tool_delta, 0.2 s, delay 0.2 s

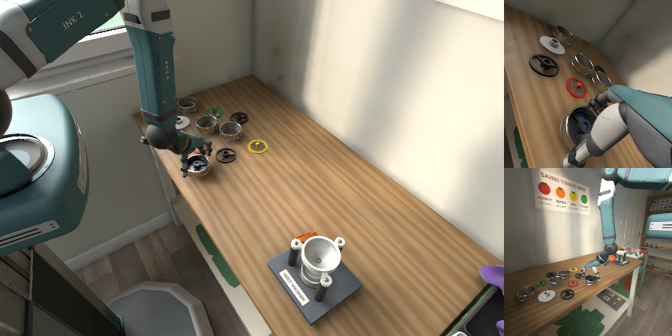R -179 683 678, 0 100 0, 49 0 87, 96, tips 15 -10 123, 21 100 126, 4 104 125. Camera 718, 0 72 69, 100 0 0

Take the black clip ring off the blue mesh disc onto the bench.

R499499484499508513500t500500500i500504499m500500500
